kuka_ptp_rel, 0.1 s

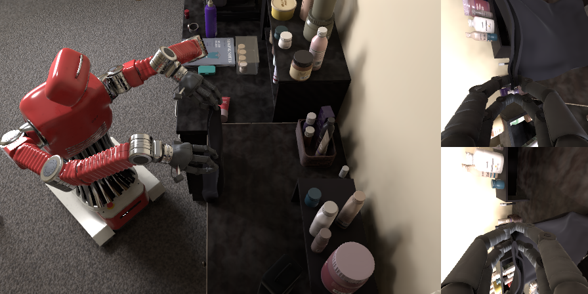R joints 131 -2 -68 43 -88 58 -3, 785 152 270, 55 68 -48, -30 -38 -88, 0, tips 18 -3 147, 18 7 148, -18 7 148, -18 -10 148. L joints 139 56 -71 112 -116 100 -120, 624 329 272, 84 23 -50, -48 -13 -87, 1, tips 19 7 147, 18 -11 147, -18 -5 147, -18 4 147. Torso joints 134. Camera 1248 -284 1300, -39 40 -83, 72 70 0

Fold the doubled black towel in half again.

R: PTP_REL {A1 -0.22, A2 -0.36, A3 0.07, A4 -0.54, A5 0.07, A6 -0.28, A7 -0.25}
R: GRIP(0.3)
L: PTP_REL {A1 -0.24, A2 0.23, A3 -0.12, A4 0.24, A5 -0.47, A6 -0.39, A7 0.05}
L: GRIP(0.0)
